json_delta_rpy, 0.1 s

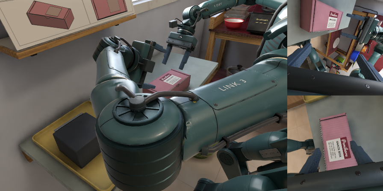R 452 2 127, -1 58 -82, 100 2 0, 70. L 405 174 189, -4 -85 -52, 3 -52 85, 110. Base. Camera 68 621 475, 54 -61 -58, -76 -65 -2

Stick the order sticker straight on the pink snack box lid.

{"right": {"position": {"x": -0.2, "y": -10.2, "z": 7.6}, "rotation": {"roll": 0.8, "pitch": -0.1, "yaw": -0.1}, "grip": 0.74}}
